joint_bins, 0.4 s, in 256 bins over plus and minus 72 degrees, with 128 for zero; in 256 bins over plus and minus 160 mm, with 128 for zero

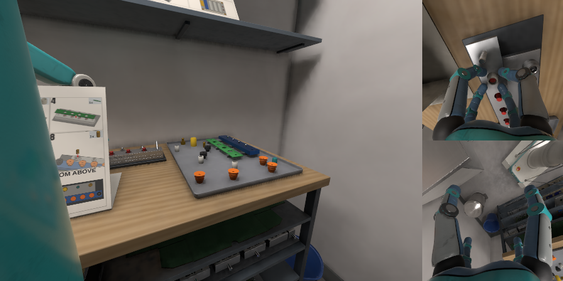R joints 86 54 -69 103 -83 92 158, 448 -181 1047, 0 0 -100, 0 100 0, 126, tips 0 -73 123, 72 0 123, 0 72 123, -72 0 123. L joints 92 129 -127 90 108 -61 -108, 158 725 939, 1 0 -100, -23 97 0, 31, tips 0 22 123, 22 0 123, 0 -23 123, -22 0 123. Torso joints 476. Base. Head 50 15. Camera 136 72 1118, 62 74 -26, 77 -64 0

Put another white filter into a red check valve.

128 128 128 128 128 128 128 255 128 128 128 128 128 128 128 128 128 128 128 128 127 130 134 129 127 123 128 63 128 128 128 128 128 128 128 128 128 128 128 128 128 128 128 128 128 128
